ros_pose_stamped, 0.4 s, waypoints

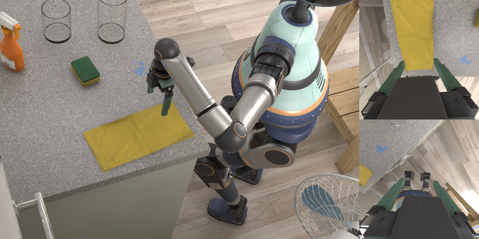R 383 -5 1155, 0 0 -100, 0 -100 0, 80. L 326 416 1050, 0 1 -100, 78 -62 0, 80. Camera 61 1343 2359, 11 -56 -82, -91 -38 14
right_pose: {position: {x: 0.3832, y: -0.0053, z: 1.1550}, orientation: {x: -1.000, y: 0.001, z: 0.000, w: 0.000}}
right_gripper: {position: 0.0800}
left_pose: {position: {x: 0.3256, y: 0.4158, z: 1.0500}, orientation: {x: -0.900, y: -0.435, z: -0.003, w: 0.004}}
left_gripper: {position: 0.0797}

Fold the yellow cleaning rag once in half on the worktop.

right_pose: {position: {x: 0.3830, y: -0.0053, z: 1.1551}, orientation: {x: -1.000, y: 0.001, z: 0.000, w: 0.000}}
left_pose: {position: {x: 0.3170, y: 0.3795, z: 1.0614}, orientation: {x: -0.900, y: -0.435, z: 0.000, w: -0.001}}
